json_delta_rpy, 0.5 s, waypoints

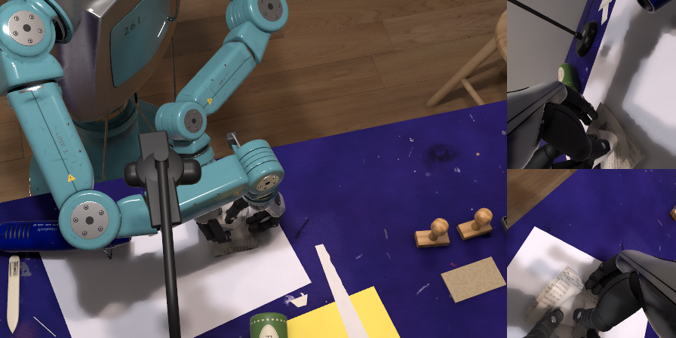R 479 -179 776, -39 -36 -85, 67 53 -53, 35, tips 15 21 124, 21 70 125, 4 72 125. L 446 -211 790, 31 19 -93, -61 79 -5, 36, tips 15 -22 125, 21 -72 125, 4 -73 125. Camera 720 -727 2065, -19 45 -88, 87 50 7

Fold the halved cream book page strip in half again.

{"right": {"position": {"x": 0.0, "y": -0.4, "z": -2.1}, "rotation": {"roll": 0.0, "pitch": 0.1, "yaw": -0.1}, "grip": 0.43, "thumb": {"thumb_x": -0.1, "thumb_y": -1.0, "thumb_z": 0.5}, "index": {"index_x": 1.0, "index_y": 9.1, "index_z": 1.7}, "middle": {"middle_x": 0.9, "middle_y": 3.8, "middle_z": 1.8}}, "left": {"position": {"x": 2.4, "y": -0.2, "z": -21.2}, "rotation": {"roll": -0.1, "pitch": 0.0, "yaw": 0.0}, "grip": 0.38, "thumb": {"thumb_x": 0.3, "thumb_y": -0.5, "thumb_z": 0.1}, "index": {"index_x": 0.0, "index_y": -0.1, "index_z": 0.0}, "middle": {"middle_x": 0.0, "middle_y": 0.7, "middle_z": 0.0}}}
